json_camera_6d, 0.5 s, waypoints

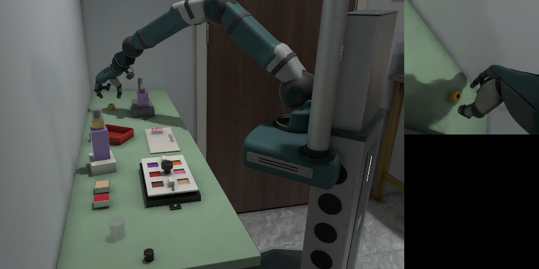R -358 -151 1384, -2 70 72, -100 1 -3, 33, tips 15 13 124, 15 80 125, 7 44 74. Camera 1218, 0 -93 -36
{"arm": {"position": [-0.358, -0.151, 1.384], "rotation": [0.032, 0.718, -0.695, -0.999, 0.012, -0.034], "gripper": 0.033, "thumb": [0.015, 0.013, 0.124], "index": [0.015, 0.080, 0.125], "middle": [0.007, 0.044, 0.074]}}

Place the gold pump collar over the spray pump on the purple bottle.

{"arm": {"position": [-0.357, -0.131, 1.391], "rotation": [0.034, 0.718, -0.695, -0.999, 0.011, -0.037], "gripper": 0.020, "thumb": [0.015, 0.020, 0.124], "index": [0.015, 0.075, 0.125], "middle": [0.005, 0.044, 0.074]}}
